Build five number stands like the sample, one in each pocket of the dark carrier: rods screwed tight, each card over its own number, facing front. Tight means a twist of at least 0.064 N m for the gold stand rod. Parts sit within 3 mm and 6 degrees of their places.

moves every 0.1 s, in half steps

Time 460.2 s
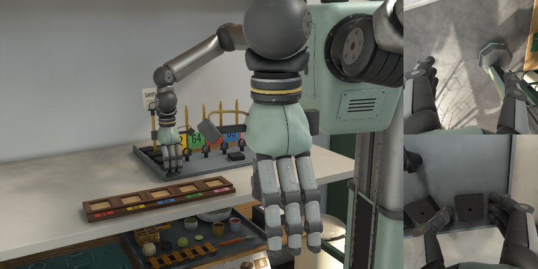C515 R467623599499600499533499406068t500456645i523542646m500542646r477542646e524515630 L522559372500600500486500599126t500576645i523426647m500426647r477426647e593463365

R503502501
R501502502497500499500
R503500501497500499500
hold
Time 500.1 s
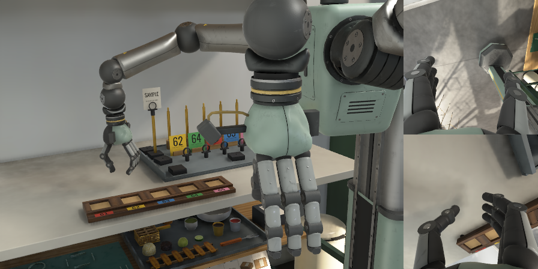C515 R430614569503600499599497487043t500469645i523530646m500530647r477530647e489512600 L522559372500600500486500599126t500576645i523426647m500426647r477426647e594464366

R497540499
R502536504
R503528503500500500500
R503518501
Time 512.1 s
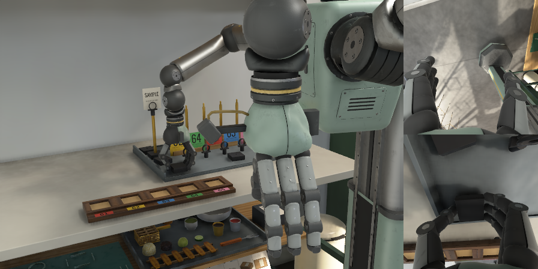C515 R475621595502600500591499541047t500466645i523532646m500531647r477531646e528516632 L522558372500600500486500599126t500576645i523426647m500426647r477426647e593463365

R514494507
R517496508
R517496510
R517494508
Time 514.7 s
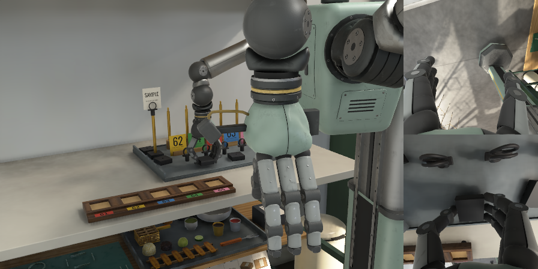C515 R498621610501600500591499541047t500466645i523532646m500531647r477531647e558519638 L522558372500600500486500599126t500576645i523426647m500426647r477426647e593464365

hold
hold
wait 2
R499498498
R496500495
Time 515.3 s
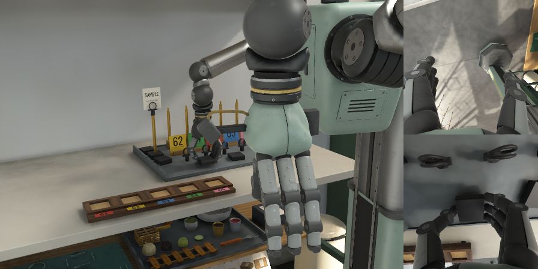C515 R498621610501600500591499541047t500466645i523532646m500531647r477531647e558519638 L522558372500600500486500599126t500576645i523426647m500426647r477426647e593464365

R495502493
R492502492502498499500
R492502491
R495504493
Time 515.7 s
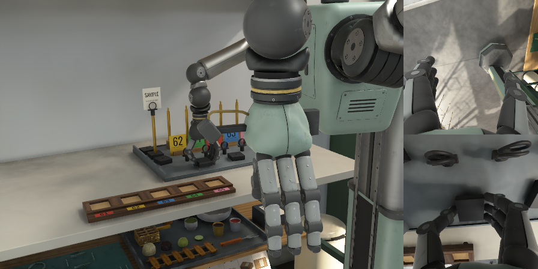C515 R496622608502600500591498542047t500466645i523532646m500531647r477531647e554519638 L522558372500600500486500599126t500576645i523426647m500426647r477426647e593464365

R499506498
R502504499
R502502499
hold
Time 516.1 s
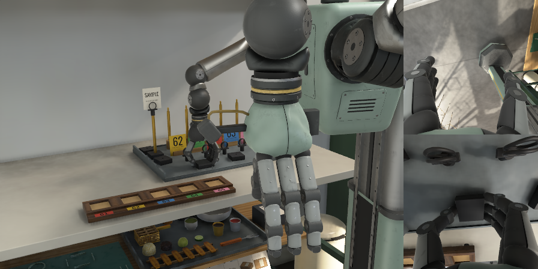C515 R496623608502600500591498542047t500467645i523532646m500531647r477531646e553519638 L522558372500600500486500599126t500576645i523426647m500426647r477426647e593464365

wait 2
R502502499t500507499i500497500m500496499r500497500
Rt500499500i500499500m500499500r500499500
Ri500501500m500501500r500501500
Rt500499500
Rt500499500i500501500m500501500r500501500
Rt500498500i500501500m500501500r500501500
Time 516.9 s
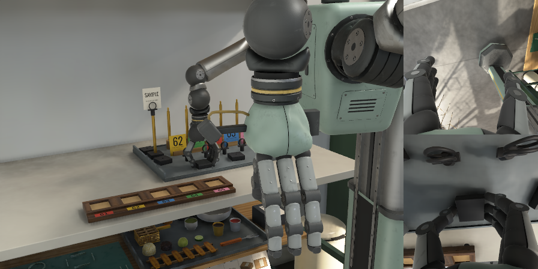C515 R496623608502600500591498542050t500465644i523534646m500533647r477533647e553519638 L522559372500600500486500599126t500576645i523426647m500426647r477426647e593464365

Rt500494500i500505500m500506500r500505500
Rt500490500i500508500m500510500r500508500
R503500501t500489500i500506500m500511499
Rt500490500m500509499
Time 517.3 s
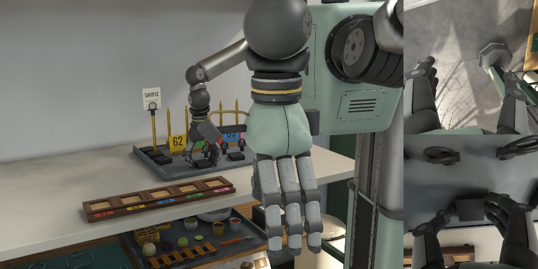C515 R496623608502600500591498542068t500457644i523540646m500542646r477540647e553519638 L522559372500600500486500599126t500576645i523426647m500426647r477426647e593464365

Rm500503500
Rt500495501i500501500m500498500
Rt500499501m500498501
Rt500503500i500499500m500499500r500499500
Rt500509500i500497500m500497500r500496500
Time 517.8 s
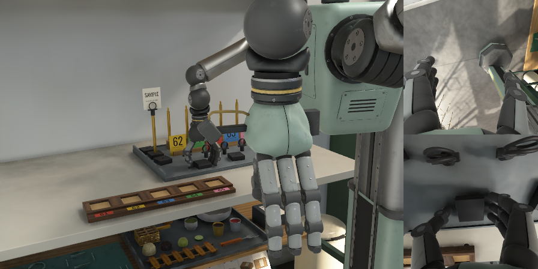C515 R496623608502600500591498542071t500454645i523540646m500543647r477541647e553519638 L522558372500600500486500599126t500576645i523426647m500426647r477426647e593464365

Rt500514499i500494500m500495500r500494500
Rt500515499i500494500m500493500r500494500
Rt500499500i500503500m500501500r500503500
Rt500494501m500502500
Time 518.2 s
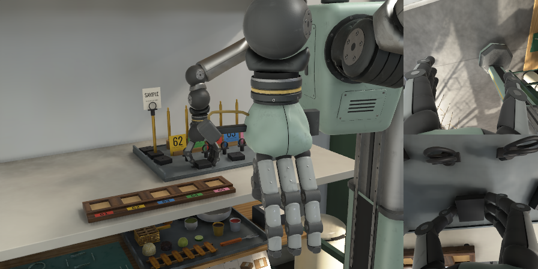C515 R496623608502600500591498542058t500464644i523537646m500539647r477537647e553519638 L522558372500600500486500599126t500576645i523426647m500426647r477426647e593464365

Rt500491501
Rt500492501
Rt500493500
Rt500494500
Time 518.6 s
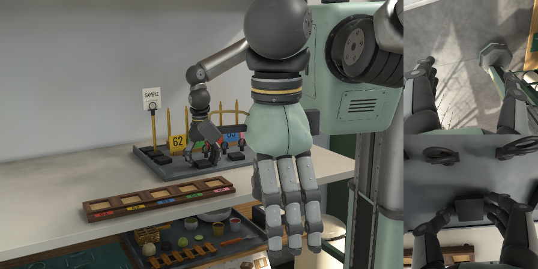C515 R496623608502600500591498542066t500457645i523541646m500540647r477540647e553519638 L522558372500600500486500599126t500576645i523426647m500426647r477426647e593464365

hold
R502494499
R502486499t500498500
R500472500501500502500t500502500
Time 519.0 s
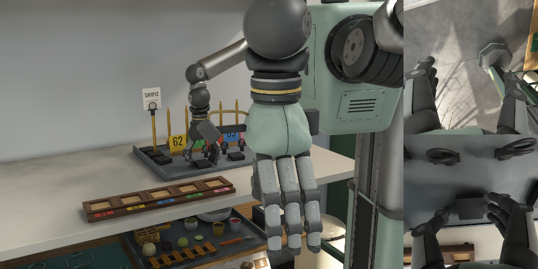C515 R496622608502600500591498542069t500454645i523541646m500540647r477541647e553519638 L522558372500600500486500599126t500576645i523426647m500426647r477426647e593464365

R500462500499502503500t500503500
R504462500499510503500
R504472500500520500500t500502500
R503484501500528500500t500502500
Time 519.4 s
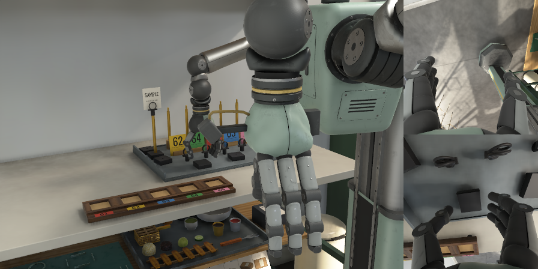C515 R496615608500600500595500532067t500456645i523541646m500540647r477541647e557518638 L522558372500600500486500599126t500576645i523426647m500426647r477426647e593464365

R502490499500532500500
R504492500500532500500
R504490500500534500500
R506490499500534500500
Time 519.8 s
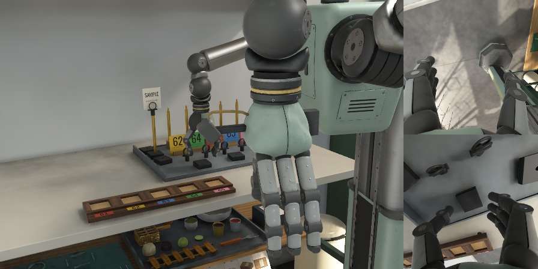C515 R497613608500600500600500508066t500457645i523541646m500540647r477541647e558518638 L522558372500600500486500599126t500576645i523426647m500426647r477426647e593464365

R506492499500534500500
R504492500500534500500e501490502
R504492500500534500500
R504492498500534500500
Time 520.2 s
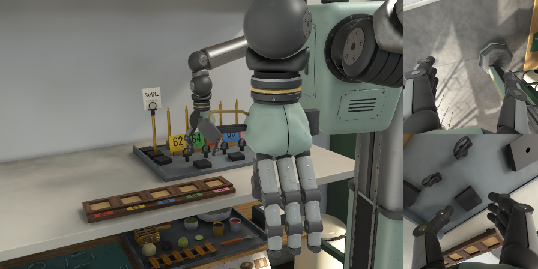C515 R497612608500600500598500482066t500457645i523541646m500540647r477541647e559517638 L522558372500600500486500599126t500576645i523426647m500426647r477426647e593464365

R504490500500534500500e503492501
R506490499500534500500
R506492499500534500500
R504492500501534502500e500490500 Le501500502
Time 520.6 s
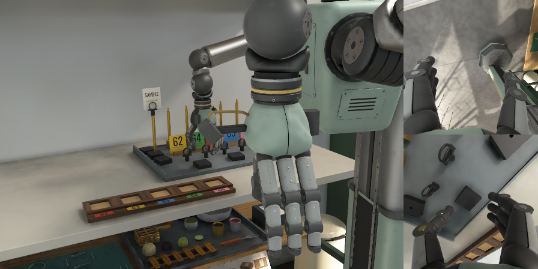C515 R498610608500600500591500458066t500457645i523541646m500540647r477541647e560516638 L522559372500600500486500599126t500576645i523426647m500426647r477426647e593463365

R504492500501534502500
R505492498500534500500
R504490498500532500500e500490500
R504490500500532500500
